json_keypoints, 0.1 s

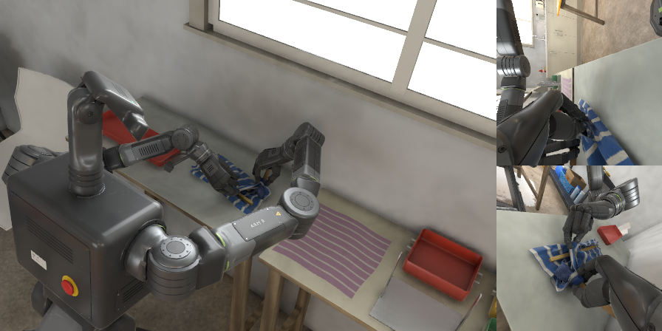R 610 -98 818, 9 5 -99, -43 90 0, 3, tips 19 44 122, 28 65 128, 7 60 127, -10 43 56, -22 42 51. L 512 -42 816, 56 -38 -74, 56 83 0, 0, tips 14 -40 125, 25 -49 125, 6 -51 128, -10 -43 56, -22 -41 51. Base. Camera -319 -608 1757, 65 41 -64, 58 -81 7
{"right": {"points": [599.4, -103.6, 937.0, 615.5, -108.6, 817.6, 605.5, -87.8, 817.7], "thumb": [19.2, 44.5, 122.0], "index": [28.4, 64.6, 127.6], "middle": [6.9, 60.5, 127.2], "ring": [-9.8, 42.8, 56.0], "little": [-22.1, 42.2, 50.8]}, "left": {"points": [444.9, 3.2, 905.0, 517.6, -33.6, 816.3, 506.5, -50.2, 816.3], "thumb": [14.3, -39.5, 125.2], "index": [24.6, -48.8, 125.3], "middle": [6.3, -50.9, 127.6], "ring": [-9.8, -42.6, 56.3], "little": [-21.7, -41.4, 51.1]}, "base": [0.0, 0.0, 0.000]}

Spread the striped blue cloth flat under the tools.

{"right": {"points": [599.4, -104.2, 936.8, 614.7, -107.8, 817.4, 606.0, -89.7, 817.5], "thumb": [20.2, 76.3, 102.2], "index": [19.0, 35.2, 115.5], "middle": [4.5, 36.4, 113.9], "ring": [-9.9, 43.1, 55.9], "little": [-21.8, 42.3, 50.8]}, "left": {"points": [445.1, 1.7, 904.4, 517.7, -35.0, 815.7, 506.6, -51.7, 815.7], "thumb": [21.0, -83.0, 99.0], "index": [16.5, -28.1, 114.5], "middle": [3.1, -26.9, 111.3], "ring": [-10.0, -42.4, 56.2], "little": [-21.1, -40.7, 51.6]}, "base": [0.0, -0.1, 0.000]}
